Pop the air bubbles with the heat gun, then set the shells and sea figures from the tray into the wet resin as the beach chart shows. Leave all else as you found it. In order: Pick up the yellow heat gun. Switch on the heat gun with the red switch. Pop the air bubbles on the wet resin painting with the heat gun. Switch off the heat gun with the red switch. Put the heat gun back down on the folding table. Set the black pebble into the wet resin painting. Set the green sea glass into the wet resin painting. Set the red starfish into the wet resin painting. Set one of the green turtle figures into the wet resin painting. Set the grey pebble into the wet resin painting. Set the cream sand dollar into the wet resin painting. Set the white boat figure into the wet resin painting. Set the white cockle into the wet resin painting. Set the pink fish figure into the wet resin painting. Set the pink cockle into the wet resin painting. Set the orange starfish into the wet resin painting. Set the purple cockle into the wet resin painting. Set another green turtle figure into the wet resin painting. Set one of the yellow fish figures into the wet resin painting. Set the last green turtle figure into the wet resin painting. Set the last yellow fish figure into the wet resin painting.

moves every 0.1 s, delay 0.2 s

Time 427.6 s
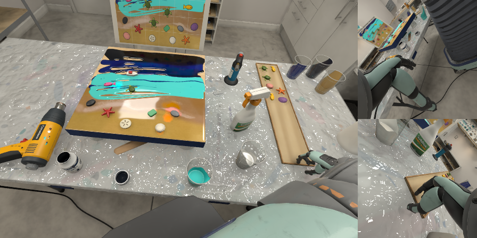C556 R620648299500600500461500592016t513520605i513560606m505537562e580618231 L359627227506600495434500425081t513516600i518405601m503405602e388574162 E475550

R500499494
R500500494
R500500494
R500500495
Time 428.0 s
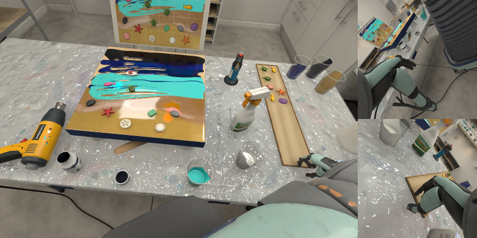C556 R620648297500600501461499592016t513520605i512559605m505537562e579618229 L359627227506600495434500425081t513516600i518405601m503405602e388574162 E475550

R501500496i501497500
hold
Ri501496500
hold
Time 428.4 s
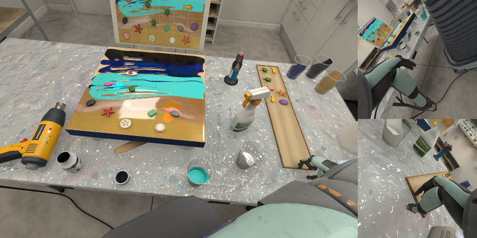C556 R620648295500600501461499592016t513520605i512560605m505537562e579617228 L359627227506600495434500425081t513516600i518405601m503405602e388574162 E475550

R500501500
hold
R500501498500500500500i500496500
R500500497
R500501494
R501501492500499500500i501496499
R501501490
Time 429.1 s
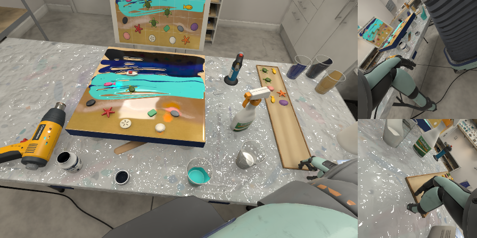C556 R620648294500600501461499592015t513520605i512559606m505537562e579617227 L359627227506600495434500425081t513516600i518405601m503405602e388574162 E475550

R500501488499499500500i501496499
R500500487499498500500
R500500486
R500501485500499500500
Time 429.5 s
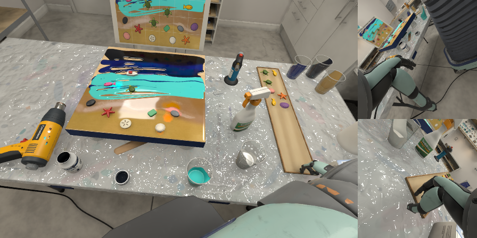C556 R619648290500600501460499592015t513520605i513558605m505537562e578616224 L359627227506600495434500425081t513516600i518405601m503405602e388574162 E475550

R500501486500498501500
R500500486
R500500486499499500500
R500501486499498500500i500498500
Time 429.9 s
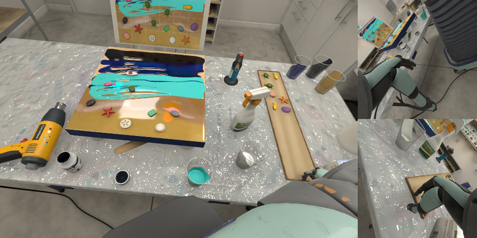C556 R619648284500600501458499591015t513520605i513557605m505537562e576615220 L359627227506600495434500425081t513516600i518405601m503405602e388574162 E475550

R500501486
R499501486500498500500i500499500
R499501486
R500501487499499500500
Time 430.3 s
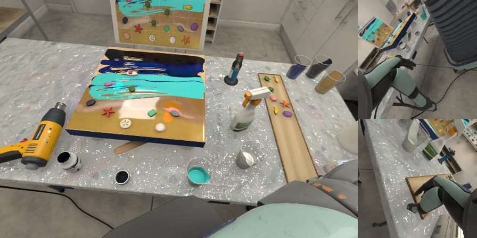C556 R618648277500600501456499590015t513520605i512558605m505537562e574612214 L359627227506600495434500425081t513516600i518405601m503405602e388574162 E475550

R500501486499498500500i501497499
R500501485
R500501486499499500500
R501500486499498500500
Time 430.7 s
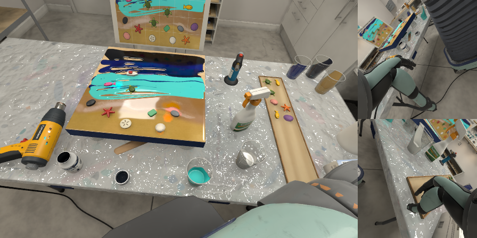C556 R618648271500600501454499589015t513520605i513559605m505537562e572610210 L359627227506600495434500425081t513516600i518405601m503405602e388574162 E475550

R500500486
R500501486500499500500
R500501486500498500500i500498500
R500500487
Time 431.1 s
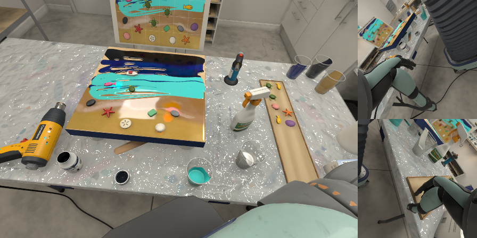C556 R617648266500600501452499588015t513520605i513558605m505537562e571609208 L359627227506600495434500425081t513516600i518405601m503405602e388574162 E475550

R500500487499499501500
R500501487499498500500
R500501487500498500500i500499500
R500500486
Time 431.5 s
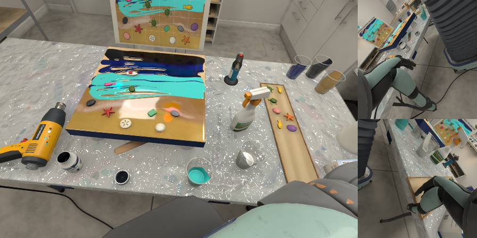C556 R617648259500600501450499587015t513520605i513558605m505537562e569606204 L359627227506600495434500425081t513516600i518405601m503405602e388574162 E475550

R500500486499499500500
R499501488499498500500
R500501493
R501501494
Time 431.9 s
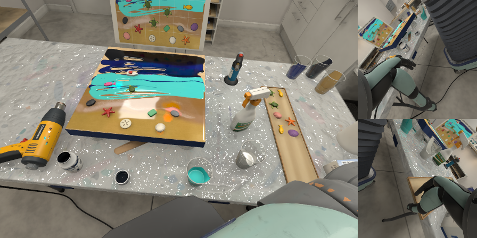C556 R617648254500600501449499586015t513520605i512559605m505537562e568604202 L359627227506600495434500425081t513516600i518405601m503405602e388574162 E475550

R500501490499499500500
R500501488500498500500i501497500
R500501488
R500501489499499500500
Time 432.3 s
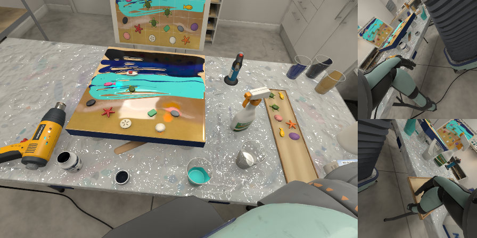C556 R616648249500600501447499585016t513520605i512560605m505537562e567603199 L359627227506600495434500425081t513516600i518405601m503405602e388574162 E475550

R500501491i501496500
R501499501500500500500
hold
hold
Ri500497499
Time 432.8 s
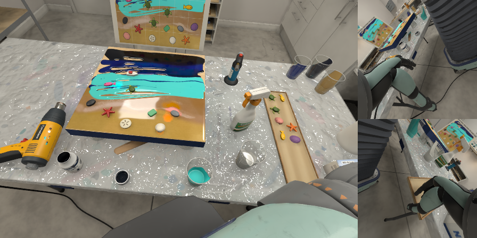C556 R616647247500600502446499584015t513520605i513558606m505537562e566602199 L359627227506600495434500425081t513516600i518405601m503405602e388574162 E475550

hold
R501497502t500496500i500502499
R501493504t500493500i499508500
R501488509500501500500i499509500e507491493
R501486516500503500500e511488491
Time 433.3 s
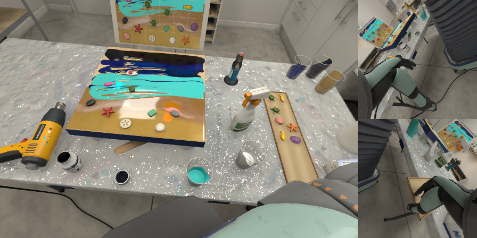C556 R616647248500600502446499584015t513519605i513557605m505537562e567602199 L359627227506600495434500425081t513516600i518405601m503405602e388574162 E475550

R501486524500505500500e513490494
R500487531500507501500i500501500e516491496
R500489535500508501500e519491498
R500491536500509500500e519493501
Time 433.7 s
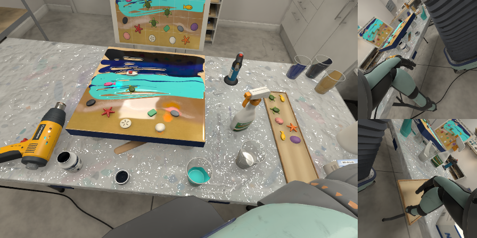C556 R617642254501600501450499586025t513513605i512566605m505537562e571598196 L359627227506600495434500425081t513516600i518405601m503405602e388574162 E475550

R500491536500509500500
R501490537500509500500
R501490537501510500500
R500493537501510500500
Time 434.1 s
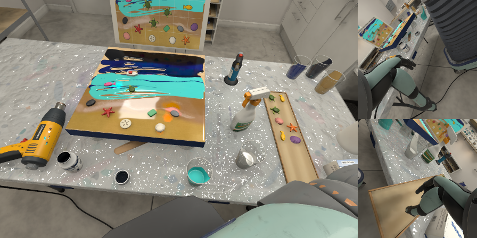C556 R616638269500600500461500592026t513513605i513566605m505537562e579595197 L359627227506600495434500425081t513516600i518405601m503405602e388574162 E475550

R499496537500509500500e511514521
R500499537500508500500
R500500537501508500500
R499500537501509500500
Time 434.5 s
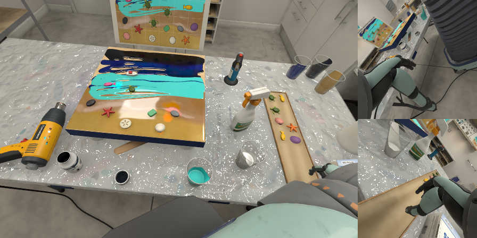C556 R616635288500600500477500597026t513513605i513566605m505537562e588601207 L359627227506600495434500425081t513516600i518405601m503405602e388574162 E475550

R499500537500509499500e515507523
R500500537500509499500
R500500537501508500500
R500501536501508500500
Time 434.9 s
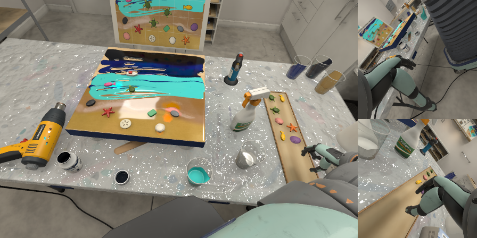C556 R616635302500600500488500599026t513513605i513566605m505537562e592604215 L359627227506600495434500425081t513516600i518405601m503405602e388574162 E475550

R499501537500509500500
R499500537500509499500
R499500536500508499500
R500500536500508500500e499510536
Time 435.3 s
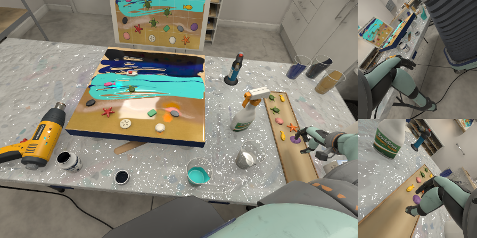C556 R616636320500600500503500600026t513513605i513566605m505537562e597610232 L359627227506600495434500425081t513516600i518405601m503405602e388574162 E475550

R500502536501509500500
R500505535501508499500
R499507532500507499500
R500509528500506500500
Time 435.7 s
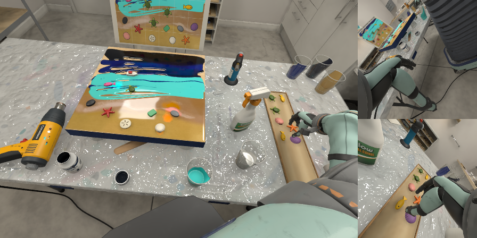C556 R616637336500600500516500599026t513513605i513566605m505537562e597613248 L359627227506600495434500425081t513516600i518405601m503405602e388574162 E475550

R500509521500504500500
R500508513500503499500
R500505507
R500502503501501500500
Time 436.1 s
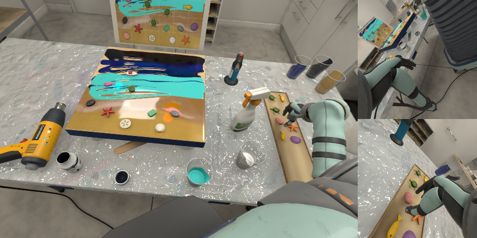C556 R615641348500600500524500597026t513513605i513566605m505537562e595615257 L359627227506600495434500425081t513516600i518405601m503405602e388574162 E475550

hold
hold
hold
hold
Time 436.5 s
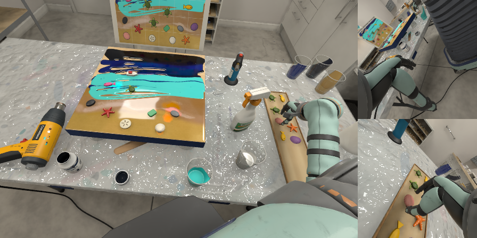C556 R615642349500600500525500597026t513513605i513566605m505537562e594615258 L359627227506600495434500425081t513516600i518405601m503405602e388574162 E475550

hold
hold
R501499499
hold
R500499499
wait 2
R501499500500499500500
R501500500500497500500
R501501500500496500500
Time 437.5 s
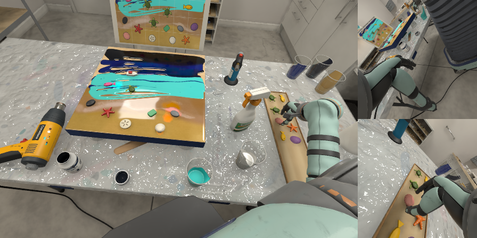C556 R615642349500600500525499597026t513513605i513566605m505537562e594615257 L359627227506600495434500425081t513516600i518405601m503405602e388574162 E475550

R501502500500494500500
R501502500500493500500
R501503501500493500500
R501504501500494500500
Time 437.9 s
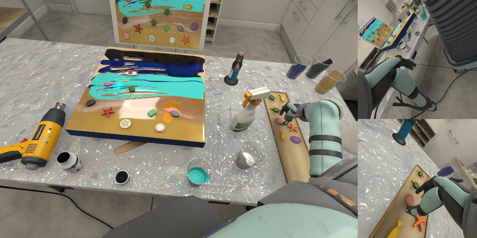C556 R616643349501600500516500599026t513513605i513566605m505537562e596614257 L359627227506600495434500425081t513516600i518405601m503405602e388574162 E475550

R502504500500494500500
R502503500500493500500
R501503500500493500500
R501503500500493501500
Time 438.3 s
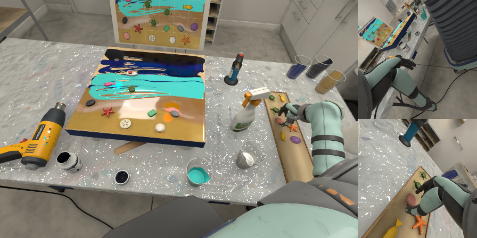C556 R616645349501600500508500600026t513513605i513566605m505537562e597613257 L359627227506600495434500425081t513516600i518405601m503405602e388574162 E475550

R501503500500494501500
R501502500500495500500
R500500500500497500500
R500499500
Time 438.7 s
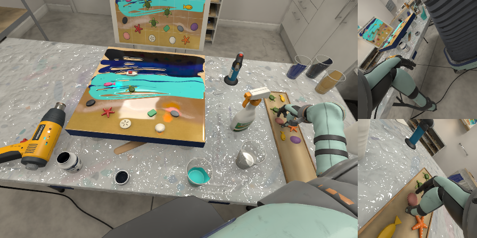C556 R616647350500600500498500600026t513513605i513566605m505537562e599611257 L359627227506600495434500425081t513516600i518405601m503405602e388574162 E475550

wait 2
R501499500t500506500i500495500
R501500501500499500500e497502502
Rt500506500i500495500
R501499500500500500500t500505500i500495500
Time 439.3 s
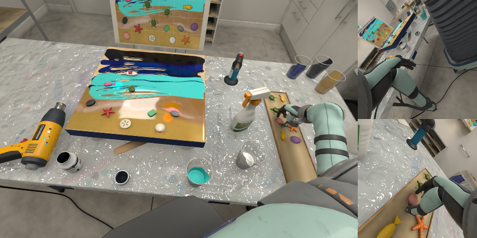C556 R616648350500600500496500600022t513515605i513564605m505537562e600611258 L359627227506600495434500425081t513516600i518405601m503405602e388574162 E475550

R501499499t500505500i500495500
Rt500502499i500498500
Rt500503499i500498499m500500499
Rt500505499i500495499m500500498
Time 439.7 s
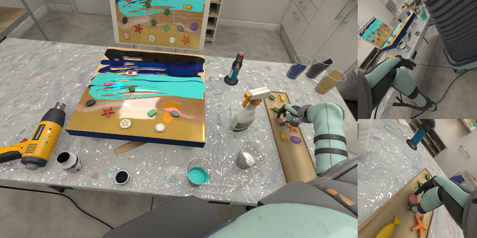C556 R616648350500600500495500600016t513520605i513560606m505537562e599612258 L359627227506600495434500425081t513516600i518405601m503405602e388574162 E475550

hold
R500499501497500500500m500500498
R501498502493500500500
R501498503489500499500
